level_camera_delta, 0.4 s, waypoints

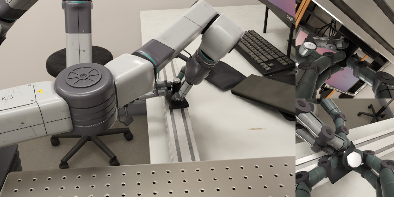R 61 520 959, -43 82 38, 28 -28 92, 18, tips 0 -18 145, 12 18 146, -12 16 146. L 27 509 956, 97 1 24, -20 56 80, 4, tips 0 11 146, 12 -7 146, -12 -13 148. Camera 615, -2 49 87, 100 4 0

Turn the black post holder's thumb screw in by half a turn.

R501501500500500500485t500511496i500492497m500493498 L500499501563500515496t500491496i500502499m500510496
